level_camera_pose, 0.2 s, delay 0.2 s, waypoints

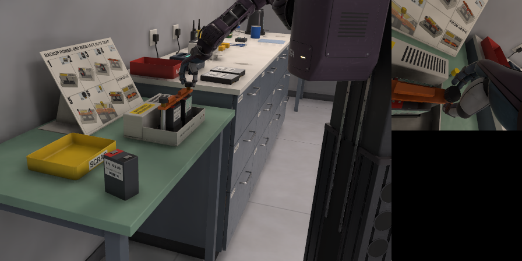R -13 336 1380, 0 100 0, -68 0 73, 36, tips 13 15 104, 20 63 105, 5 63 105, -8 34 55, -18 32 50. Base. Camera 484, 1 35 94, 100 -4 0
R497584595500600500432500573036t500500500i500500500m500500500r500500500l500500500 B500500500

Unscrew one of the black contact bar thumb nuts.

R496584595500600500432500573037l500501499 B500499500
